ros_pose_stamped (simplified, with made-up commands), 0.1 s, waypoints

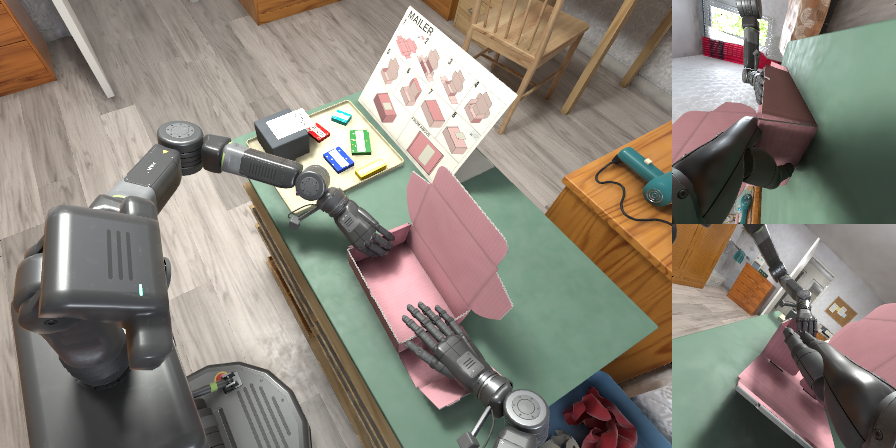R 532 -139 6, -5 47 -88, -10 88 47, 29, tips 55 104 74, 27 142 98, 4 153 103, -18 145 98, -40 123 85. L 572 124 22, 59 -25 -76, 14 97 -22, 6, tips 13 -36 124, 21 -56 125, 4 -58 125, -12 -60 122, -28 -63 109. Base. Camera 241 -258 876, 27 48 -84, 87 -49 0
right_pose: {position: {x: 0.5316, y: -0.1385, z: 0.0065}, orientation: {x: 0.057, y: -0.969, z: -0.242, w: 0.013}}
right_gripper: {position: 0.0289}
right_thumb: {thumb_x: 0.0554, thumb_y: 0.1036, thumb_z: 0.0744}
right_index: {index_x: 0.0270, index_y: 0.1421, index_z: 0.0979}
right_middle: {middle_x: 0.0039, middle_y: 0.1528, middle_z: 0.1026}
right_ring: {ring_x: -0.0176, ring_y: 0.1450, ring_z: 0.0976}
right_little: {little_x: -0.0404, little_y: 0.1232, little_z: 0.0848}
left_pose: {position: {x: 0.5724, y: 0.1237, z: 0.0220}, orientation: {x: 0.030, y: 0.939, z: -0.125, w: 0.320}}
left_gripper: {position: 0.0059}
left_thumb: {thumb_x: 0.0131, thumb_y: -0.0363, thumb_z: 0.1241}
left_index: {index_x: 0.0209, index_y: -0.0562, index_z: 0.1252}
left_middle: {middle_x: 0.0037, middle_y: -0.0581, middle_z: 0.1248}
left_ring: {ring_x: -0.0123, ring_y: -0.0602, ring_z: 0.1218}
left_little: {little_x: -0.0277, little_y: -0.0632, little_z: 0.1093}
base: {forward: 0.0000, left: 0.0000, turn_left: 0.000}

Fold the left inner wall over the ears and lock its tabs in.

right_pose: {position: {x: 0.5361, y: -0.1387, z: 0.0045}, orientation: {x: 0.049, y: -0.969, z: -0.243, w: 0.012}}
right_gripper: {position: 0.0285}
right_thumb: {thumb_x: 0.0549, thumb_y: 0.1046, thumb_z: 0.0740}
right_index: {index_x: 0.0270, index_y: 0.1428, index_z: 0.0967}
right_middle: {middle_x: 0.0040, middle_y: 0.1530, middle_z: 0.1024}
right_ring: {ring_x: -0.0175, ring_y: 0.1444, ring_z: 0.0973}
right_little: {little_x: -0.0404, little_y: 0.1232, little_z: 0.0847}
left_pose: {position: {x: 0.5729, y: 0.1232, z: 0.0010}, orientation: {x: 0.039, y: 0.935, z: -0.126, w: 0.330}}
left_gripper: {position: 0.0000}
left_thumb: {thumb_x: 0.0154, thumb_y: -0.0444, thumb_z: 0.1221}
left_index: {index_x: 0.0207, index_y: -0.0545, index_z: 0.1237}
left_middle: {middle_x: 0.0039, middle_y: -0.0567, middle_z: 0.1240}
left_ring: {ring_x: -0.0127, ring_y: -0.0595, ring_z: 0.1214}
left_little: {little_x: -0.0270, little_y: -0.0614, little_z: 0.1086}
base: {forward: 0.0004, left: -0.0005, turn_left: 0.000}
